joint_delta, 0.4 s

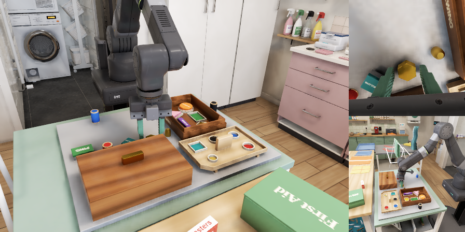R joints 2 50 75 0 54 12, 625 -81 34, 0 0 -100, 24 97 0, 45. Torso joints 455. Base. Camera 1202 -292 435, -79 39 -48, 43 90 2

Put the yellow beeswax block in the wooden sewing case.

R500501497500502500478 B500500500
